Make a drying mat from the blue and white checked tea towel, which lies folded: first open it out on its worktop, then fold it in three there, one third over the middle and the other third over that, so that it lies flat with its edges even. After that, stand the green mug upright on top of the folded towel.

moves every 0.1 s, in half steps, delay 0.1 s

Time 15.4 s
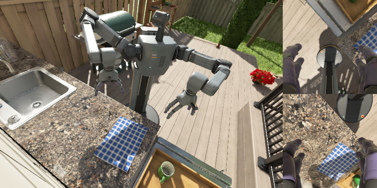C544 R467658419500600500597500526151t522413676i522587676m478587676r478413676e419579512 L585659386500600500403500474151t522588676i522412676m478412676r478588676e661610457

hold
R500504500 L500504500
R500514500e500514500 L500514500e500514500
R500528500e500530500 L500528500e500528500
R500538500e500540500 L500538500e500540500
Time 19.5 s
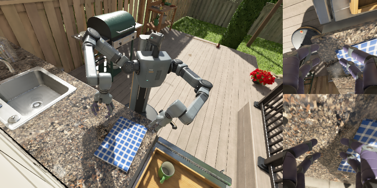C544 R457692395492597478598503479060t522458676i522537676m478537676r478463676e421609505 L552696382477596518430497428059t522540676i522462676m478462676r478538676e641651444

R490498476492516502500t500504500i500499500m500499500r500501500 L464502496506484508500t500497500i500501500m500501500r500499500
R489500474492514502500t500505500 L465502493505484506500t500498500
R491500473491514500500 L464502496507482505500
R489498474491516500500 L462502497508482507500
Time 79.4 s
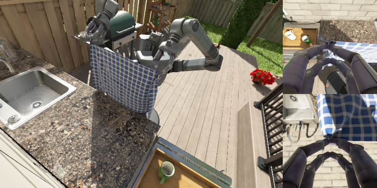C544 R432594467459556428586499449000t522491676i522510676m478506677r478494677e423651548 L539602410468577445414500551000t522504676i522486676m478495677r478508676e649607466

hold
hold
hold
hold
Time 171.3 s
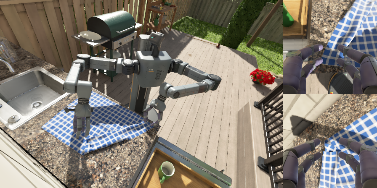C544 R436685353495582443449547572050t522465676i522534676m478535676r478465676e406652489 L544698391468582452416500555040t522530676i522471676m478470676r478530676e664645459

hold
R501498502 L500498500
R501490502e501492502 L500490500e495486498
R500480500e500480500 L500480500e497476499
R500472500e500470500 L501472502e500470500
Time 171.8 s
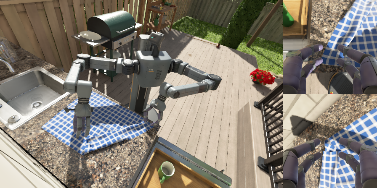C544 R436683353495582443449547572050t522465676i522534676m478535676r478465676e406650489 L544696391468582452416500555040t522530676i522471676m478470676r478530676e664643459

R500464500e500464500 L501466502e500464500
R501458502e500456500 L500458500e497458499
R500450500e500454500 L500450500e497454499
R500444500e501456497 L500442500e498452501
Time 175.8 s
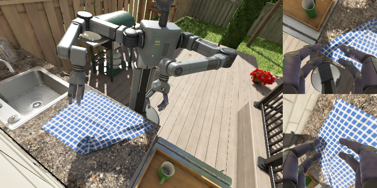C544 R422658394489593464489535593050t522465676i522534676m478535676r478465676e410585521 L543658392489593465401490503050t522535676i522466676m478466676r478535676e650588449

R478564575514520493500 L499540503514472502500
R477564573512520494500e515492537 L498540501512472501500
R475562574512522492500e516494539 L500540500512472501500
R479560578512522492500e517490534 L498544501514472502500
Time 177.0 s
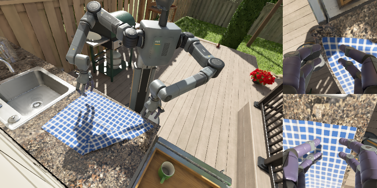C544 R417693448497600493537508593050t522465676i522534676m478535676r478465676e422575543 L542691394501600493420496440050t522535676i522466676m478466676r478535676e637604443

R507540584512520492500e511424465 L500556500512474501500
R505522554e507456474 L500534500507484501500
R502506517502504499500
hold
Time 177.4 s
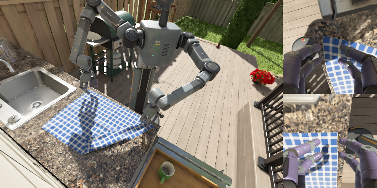C544 R418700463500600500548500588050t522465676i522534676m478535676r478465676e425559537 L542700393501600501430501428050t522535676i522466676m478466676r478535676e633611442

hold
R500500500
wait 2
L502500499
hold
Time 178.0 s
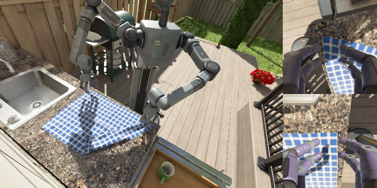C544 R418700463500600500548500588050t522465676i522534676m478535676r478465676e425559537 L542700393500600500430500429050t522535676i522466676m478466676r478535676e633611442

hold
hold
R504516498e489494474 L498518496500496500500
R506534499e479490450 L497534495500492500500
R504536500 L497536495500494500500
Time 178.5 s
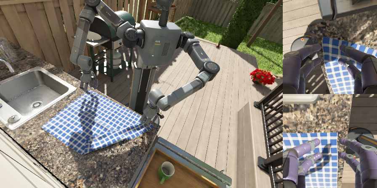C544 R419703463500600500548500588050t522465676i522534676m478535676r478465676e424558535 L542703393500600500432501427050t522535676i522466676m478466676r478535676e632612442

R502528499 L497528495500496500500
R503520501 L498520501
R501514502500500500500 L501512502
R501506502 L503506501
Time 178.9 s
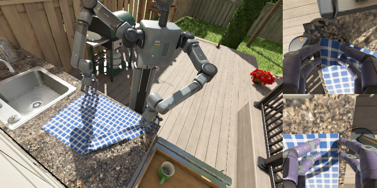C544 R419709462500600500548500588050t522465676i522534676m478535676r478465676e420559528 L541709392501600501434501425050t522535676i522466676m478466676r478535676e630615442

hold
hold
hold
R500502500 L500504500
R500504500
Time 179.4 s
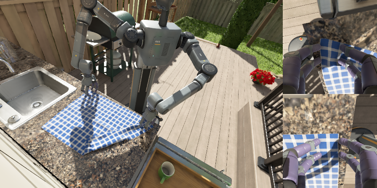C544 R419709462500600500548500588050t522465676i522534676m478535676r478465675e420560528 L541709392500600500434500425050t522535676i522466676m478466676r478535676e630615442

Rt500500501r500500501
hold
L500504500
Lm500499499
Rt500505500i500496500m500496500r500504500 Lt500496500i500505500m500505500r500496500
R499504498t500506500r500505500 L499504498t500495500i500506500r500495500
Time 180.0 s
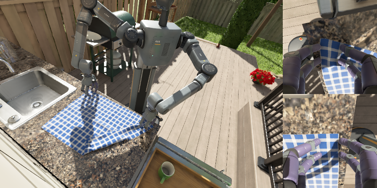C544 R419709462500600499548501588048t522467676i522534676m478534676r478466676e420560528 L541709392500600500434500425049t522534676i522466676m478467676r478534676e630615442

R498504496t500506500i500496500m500495500r500505500 L498504496t500495500m500505500
R497504495t500505500i500496500m500496500r500505500 L495504496t500495500i500506500m500506500r500495500
R497504495t500505500i500496500m500496500r500505500 L495504496t500495500i500506500m500506500r500495500
R497504495t500505500i500496500m500496500r500505500 L495504496t500495500i500506500m500506500r500496500
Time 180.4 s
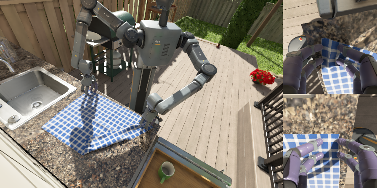C544 R419709461500600499548501588035t522474676i522528676m478528676r478473676e420560527 L541709391500600500434500425035t522527676i522473676m478474676r478528676e629616442

R497504495t500505500i500496500m500496500r500505500 L495504496t500495500i500506500m500506500r500496501
R498504496t500505500i500496500m500496500r500505500 L495504494t500495500i500506500m500506500r500496501
R500504496t500505500i500496500m500496500r500504500 L495504494t500495500i500506500m500506500r500496500
R500504496t500504500i500496500m500496500r500504500 L495504496t500495500i500506500m500506500r500495500
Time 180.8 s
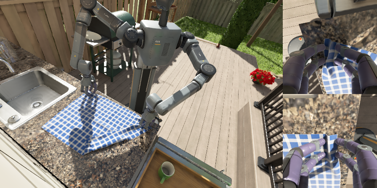C544 R418709460500600500548501588025t522480676i522524676m478524676r478478676e419560527 L540709390500600500434501425023t522521676i522479676m478480676r478522676e628616442

R497504495t500504500i500496500m500496500r500504500 L495504496t500495500i500506500m500506500r500496500
R497504495t500504500i500496500m500496500r500504500 L495504496t500495500i500506500m500506500r500496501
R497504495t500504500i500496500m500496500r500504500 L495504496t500495500i500506500m500506500r500496501
R497504495t500504500i500496500m500496500r500504500 L495504496t500495500i500506500m500506500r500496500
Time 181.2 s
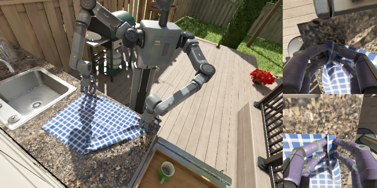C544 R417709459500600500548500588015t522485675i522519676m478520676r478483675e419561526 L539709389500600501434501425010t522515676i522486676m478486676r478517676e627616442

R497504495i500496500m500495500r500504500 L495504496t500495500i500506500m500506500r500495500
R497504495t500503501i500496500m500495500r500504501 L495504496t500495500i500506500m500506500r500495500
R497504495t500503501i500496501m500495500 L493504495t500494499i500506499m500506499r500495500
R496504493t500504500i500496500m500494499r500504500 L493506495t500493499i500508499m500507499r500494500
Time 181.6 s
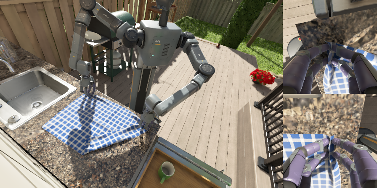C544 R417709458500600500548500588006t522490676i522515676m478516676r478488676e418561525 L538709389501600500434501425002t522511677i522489677m478491677r478513676e626616441

Rt500504500i500494500m500494500r500505500 L495506494t500498499i500503498r500494499
R498506496t500504501i500494500m500494500r500505500 Lt500497499i500506498m500505498r500496499
Rt500504500i500494499m500493499r500505500 L496508497t500493497i500511495m500511495r500491496
Rt500500499i500497499m500492499r500506500 Lt500489496i500516494m500515493r500487494
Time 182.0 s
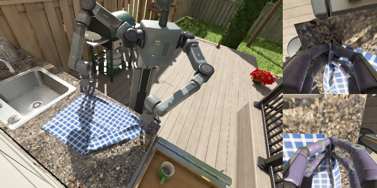C544 R416709457500600500548500588001t522493677i522513677m478513677r478492676e418562525 L538709388500600501434501425001t522510677i522490677m478491678r478512677e624616441

R499508498t500500499m500491498r500503499 Lt500488495i500518492m500518492r500485493
Rt500505498i500492497m500493497r500505498
Rt500509497i500488495m500488494r500510495
Rt500512495i500484493m500484492r500514493
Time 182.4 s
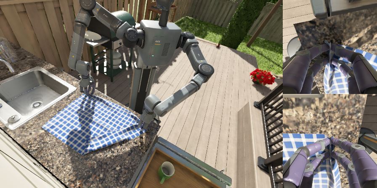C544 R416709457501600500548500588001t522493676i522513677m478512678r478492677e418562525 L538709388500600501434501425000t522509677i522490677m478491677r478511676e624616441

hold
hold
R499488494 L499488494491500505500
R498468487e511492517 L501468488481498512500
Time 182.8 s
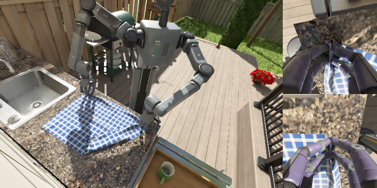C544 R416708456500600500548500588000t522494676i522512677m478511677r478493676e418561525 L537708387499600498434498425000t522509677i522490677m478491677r478511676e626615441

R495452482e514490522 L499452485479498515500
R493444479e513488516 L497444481477496516500r500485494
R488440472502500499500e509490509 L493442472475494517500
R482440464504502498500e505494506 L486440464476494519500
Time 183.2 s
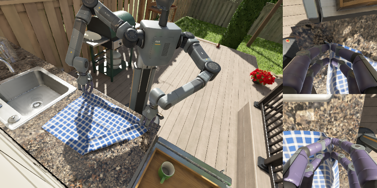C544 R415696451500600500548499588000t522494676i522512677m478511677r478493676e421559529 L536696382487597480438476426000t522509677i522490677m478492677r478512677e636610443

R477440460 L482438460474492520500
R479438459502502499500 L482438460474492520500
R480436461502502499500 L483436462474492520500
R481434463504500498500 L483438464474492520500
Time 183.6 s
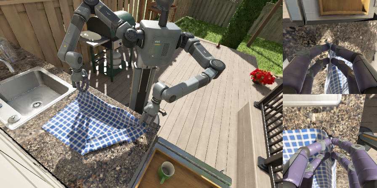C544 R410682443501600502550498587000t522494676i522512677m478511677r478493676e422557529 L532682372475589461447454429000t522509677i522490677m478492677r478512677e642606445

R480436461504500498500e494502492 L483438464473492523500
R479438459501502497500 L482438460473492521500
R478436457 L483438457474492520500i500517493
R477436456498500501500 L478436457474494520500e505490502
